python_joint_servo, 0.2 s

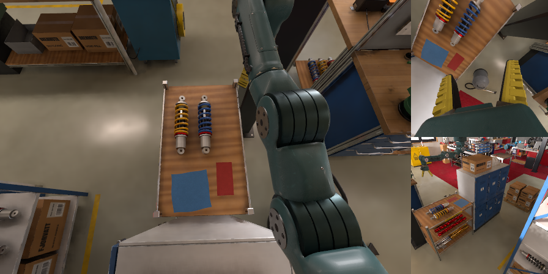R joints 52 60 30 5 0 -95 -50, 311 -498 1334, 0 0 -100, -4 -100 0, 92. Torso joints 661. Base. Camera 228 -48 1832, 18 -31 -93, -86 -51 0
arm.servo_j([0.908, 1.047, 0.528, 0.087, 0.000, -1.661, -0.865])
arm.gripper.move(0.092)
torso.move(0.661)
base.move(0.000, 0.000, 0.000)

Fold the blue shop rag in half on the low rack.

arm.servo_j([0.907, 1.047, 0.528, 0.087, -0.001, -1.661, -0.864])
base.move(0.017, 0.011, -0.017)
